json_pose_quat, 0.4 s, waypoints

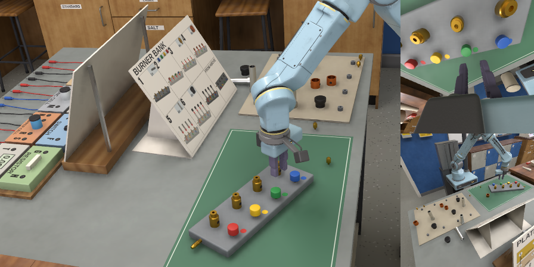R 484 289 104, 1 0 -100, -47 -88 -1, 22. Base. Camera 261 1320 860, 31 -80 -52, -95 -30 -11
{"arm": {"position": [0.484, 0.289, 0.104], "rotation": [0.003, -0.970, 0.244, -0.003], "gripper": 0.022}, "base": [0.000, 0.000, 0.000]}

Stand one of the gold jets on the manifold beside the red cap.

{"arm": {"position": [0.411, 0.151, 0.105], "rotation": [0.000, -0.964, 0.267, 0.000]}}
